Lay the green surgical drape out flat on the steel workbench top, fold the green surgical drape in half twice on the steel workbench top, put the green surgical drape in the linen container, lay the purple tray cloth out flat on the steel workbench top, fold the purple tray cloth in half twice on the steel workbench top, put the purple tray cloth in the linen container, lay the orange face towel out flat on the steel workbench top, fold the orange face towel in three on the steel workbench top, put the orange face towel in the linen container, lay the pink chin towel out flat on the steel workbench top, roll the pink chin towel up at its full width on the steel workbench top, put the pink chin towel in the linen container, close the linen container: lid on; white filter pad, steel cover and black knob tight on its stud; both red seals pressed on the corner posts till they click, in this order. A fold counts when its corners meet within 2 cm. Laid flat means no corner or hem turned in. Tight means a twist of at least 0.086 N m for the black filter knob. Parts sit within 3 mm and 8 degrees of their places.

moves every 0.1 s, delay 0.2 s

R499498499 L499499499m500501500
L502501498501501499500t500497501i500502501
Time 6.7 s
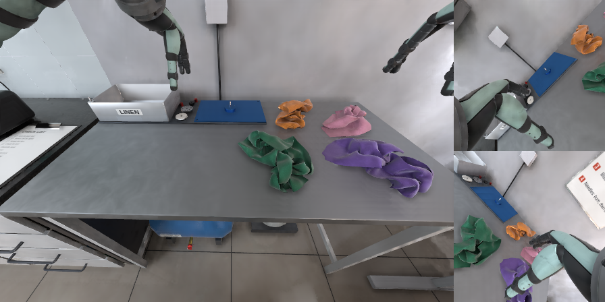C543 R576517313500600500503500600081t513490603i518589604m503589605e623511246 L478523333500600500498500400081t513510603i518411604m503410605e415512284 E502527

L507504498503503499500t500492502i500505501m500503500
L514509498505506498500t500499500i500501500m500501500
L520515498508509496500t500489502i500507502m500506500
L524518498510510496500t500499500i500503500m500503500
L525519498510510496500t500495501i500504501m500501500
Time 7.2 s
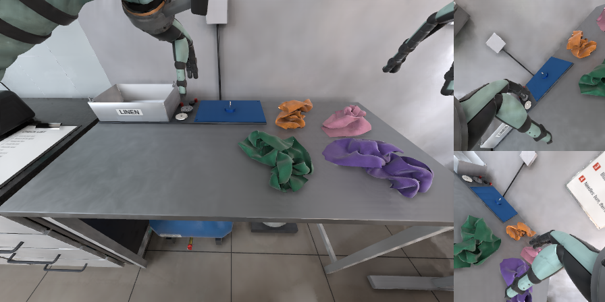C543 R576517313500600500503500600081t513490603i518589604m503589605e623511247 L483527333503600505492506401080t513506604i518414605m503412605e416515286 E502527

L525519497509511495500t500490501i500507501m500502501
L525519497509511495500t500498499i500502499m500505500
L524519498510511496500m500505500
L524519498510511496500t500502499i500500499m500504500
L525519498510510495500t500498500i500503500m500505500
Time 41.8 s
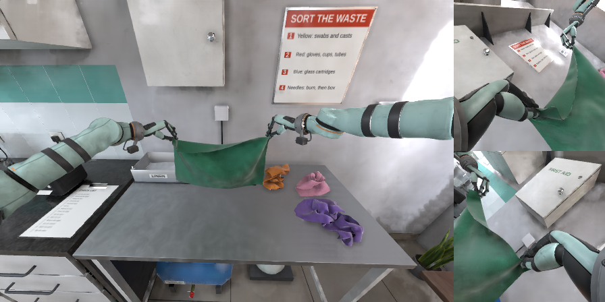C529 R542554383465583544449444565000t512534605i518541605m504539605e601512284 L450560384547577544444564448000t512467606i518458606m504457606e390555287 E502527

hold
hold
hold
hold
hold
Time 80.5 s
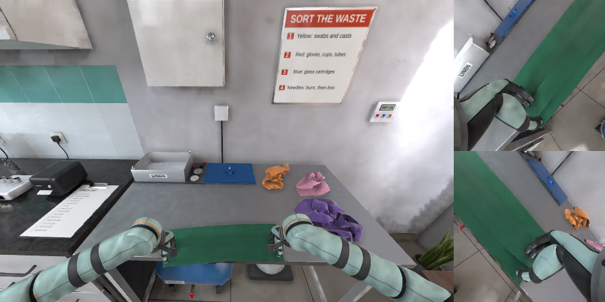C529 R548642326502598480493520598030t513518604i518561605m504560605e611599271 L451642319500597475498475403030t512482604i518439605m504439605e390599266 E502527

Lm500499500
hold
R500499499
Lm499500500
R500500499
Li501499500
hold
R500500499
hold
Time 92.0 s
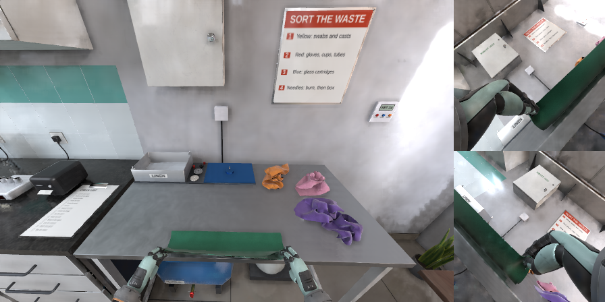C529 R550633317483562577487421561000t510540601i517545604m503546604e617609225 L450634317521562576485579440000t512461605i518463604m504461606e406618204 E502527

R499484507495500499500 L500485508495500502500
R501477512493500498500 L500477513493500502500
R502468519490500498500 L500468520490500503500
R501464524488500498500 L501464524488500504500
R501464524487500497500e510472548 L500464525487500504500
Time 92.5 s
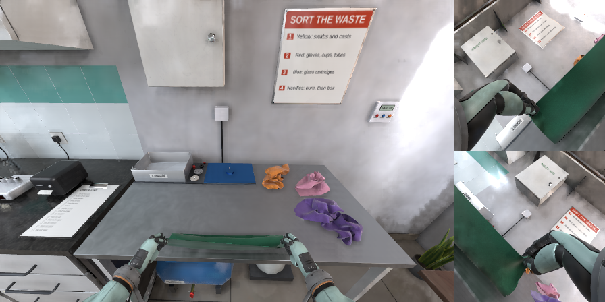C529 R551623322484570569485429569000t510540601i517545604m503546604e622605232 L450624322519570568482571432000t512461605i518463604m504461606e391610219 E502527

R501463522487500497500m501491496e509467547 L500463524487500503500
R501463519487500497500 L500461521488500503500
R501461515489500498500 L500460517490500503500e491458544
R501460513492500499500 L501461514492500502500e495460537
R501460512493499499500t505520489 L501460513492500502500e498464531
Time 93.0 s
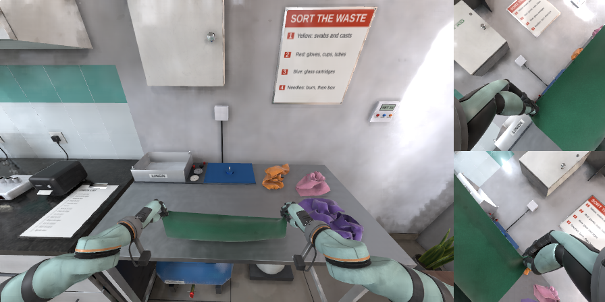C529 R551604334489585551482448583000t511540601i517545604m503545604e626590255 L450604334514585550478552418000t512461605i518462604m504461606e378591250 E502527

R501460512492499499500 L500460514492500502500
R500460513492500499500 L500460514493500501500
R500459513493500498500i499483492 L501460513493500501500
R500459511493500498500 L501459511493501501500
R501460510493500499500t505520489 L501460510493501501500
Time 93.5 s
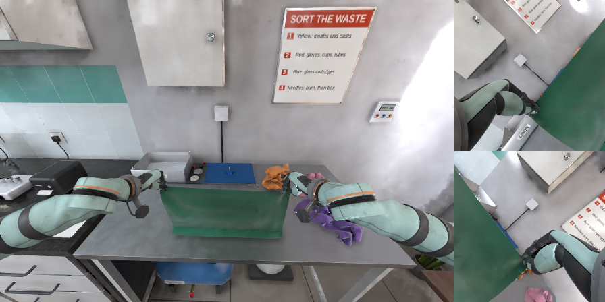C529 R551583341491592539480460590000t511540601i517545605m503545604e625572271 L450583342510592538476539411000t512460605i518462604m504461606e377571267 E502527

R501466507494500499500 L500467507495500501500
R501476504496500500500 L500476504497500501500
R501486501 L500486501498500501500
R501494499500500500500
hold
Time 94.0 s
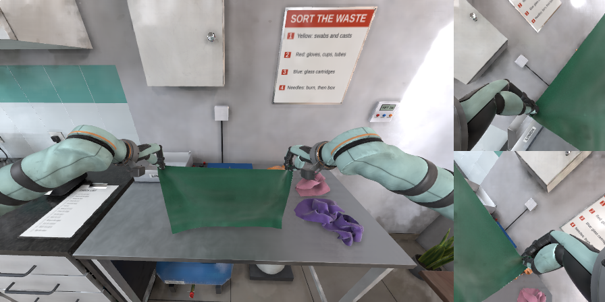C529 R552566346493596529480470593000t511540602i518545605m503545604e622558279 L450566346508596528475530408000t512460605i518462604m504461606e381558276 E502527

R500499499
L500499499
hold
hold
hold
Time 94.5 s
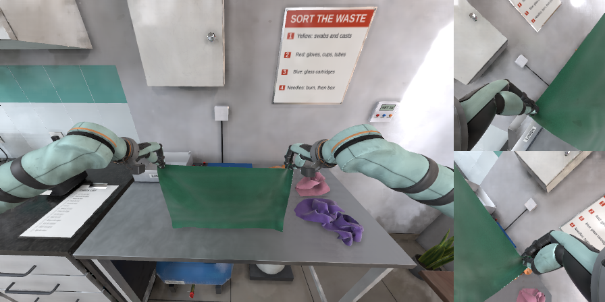C529 R552566346493596529480470593000t511540602i518545605m503545604e622557279 L450566346508596528475529408000t512460605i518462604m504461606e381557277 E502527

hold
hold
hold
hold
hold
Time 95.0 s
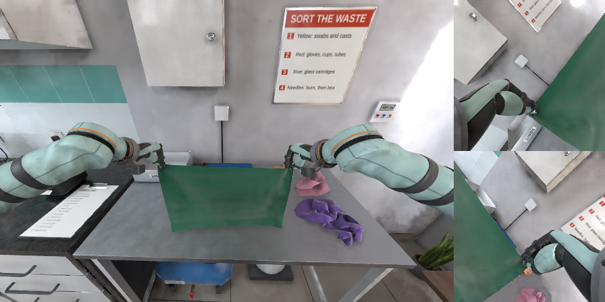C529 R552566346493596529480470593000t511540602i518545605m503545604e622557279 L450566346508596528475529408000t512460605i518462604m504461606e381557277 E502527

hold
hold
hold
hold
hold
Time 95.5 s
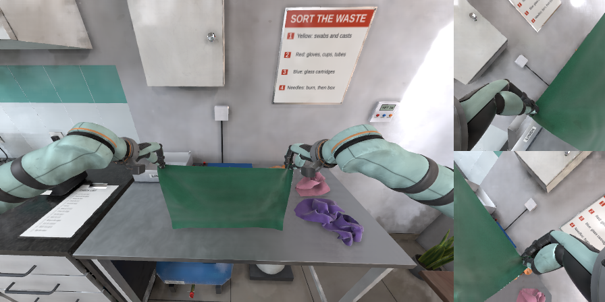C529 R552566346493596529480470593000t511540602i518545605m503545604e622557279 L450566346508596528475529408000t512460605i518462604m504461606e381557277 E502527

hold
hold
hold
hold
hold
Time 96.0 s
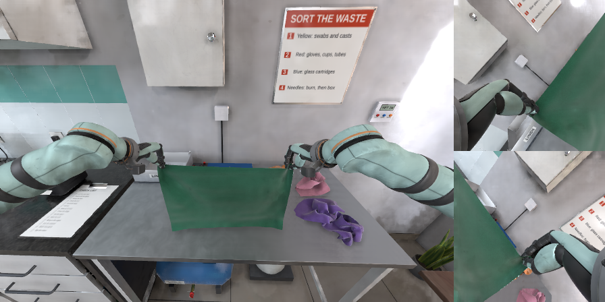C529 R552566346493596529480470593000t511540602i518545605m503545604e622557279 L450566346508596528475529408000t512460605i518462604m504461606e381557277 E502527

hold
hold
hold
hold
hold
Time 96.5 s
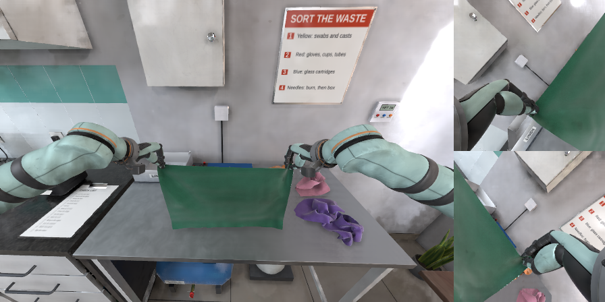C529 R552566346493596529480470593000t511540602i518545605m503545604e622557279 L450566346508596528475529408000t512460605i518462604m504461606e381557277 E502527

hold
hold
R500504499 L500504499
R500510499 L500510499
R500516499 L500516499
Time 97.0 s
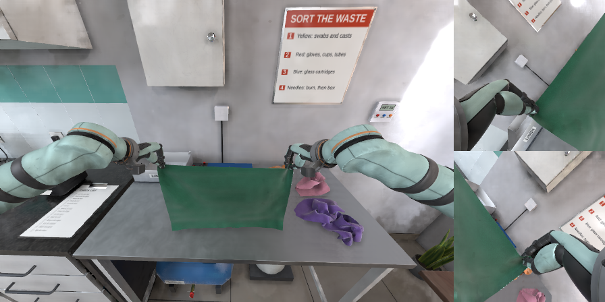C529 R552566346493595529480470593000t511540602i518545605m503545604e622557279 L450567346508596528475529408000t512460605i518462604m504461606e381557277 E502527

R500520500 L500520499
R501521504 L500520504
R501518509 L500518510
R501516517 L501517516
R501516522 L501516521
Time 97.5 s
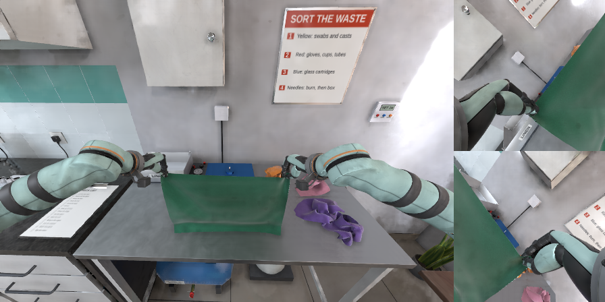C529 R552577348493596529480470593000t511540602i518545605m503545604e621565279 L450578349508596528474529408000t512460605i518462604m504461606e382564276 E502527

R501516522 L501517522
R501516520 L500517520
R501517518 L500516518
R501516517 L500516517
R501516518 L500516517
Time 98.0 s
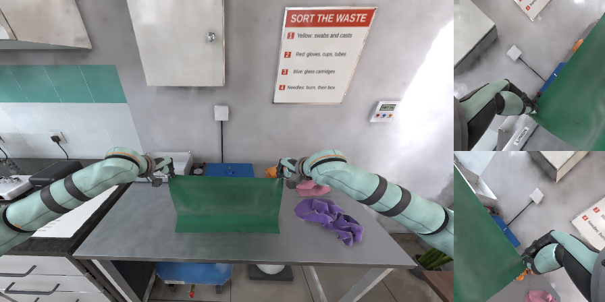C529 R552586359493596528480471594000t511540602i518545605m503545604e618570281 L451587359508596528474529408000t512460605i518462604m504461606e386570280 E502527

R501516518 L500516517
R501516518 L501516518
R501517518 L501517518
R501517518501500500500 L500517518
R501517518 L500517518502500499500
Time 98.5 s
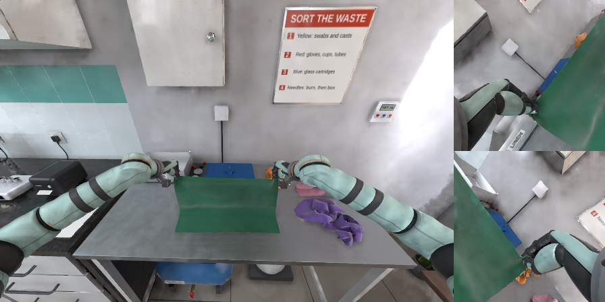C529 R552598371493596528480471593000t511540602i518545605m503545604e612578285 L451598371508596528474529408000t512460605i518462604m504461606e392578284 E502527

R501517519502500500500 L501517520503500499500
R501518520503500501500 L501518521
R501519518503500501500 L500519518503499500500
R501518513503500500500 L500518513504499499500
R501516502505500501500 L499515502505500499500
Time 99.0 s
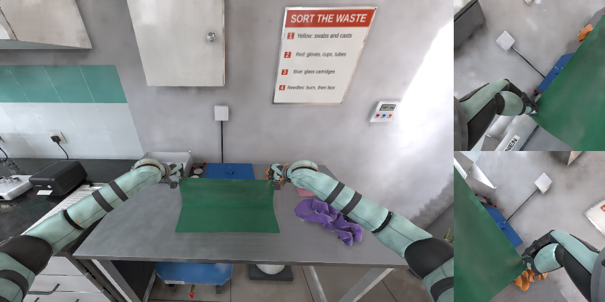C529 R552609382493595531480468593000t511540602i518545605m503545604e605583287 L451609382509595530475532409000t512460605i518462604m504461606e399584288 E502527

R501514491508500502500 L499513491507500498500
R500512480509500502500 L499512480509500498500
R499511474509500502500 L499511474509500498500
R499512473508500502500 L499511473508500498500
R499512474507500502500 L500511475507500498500
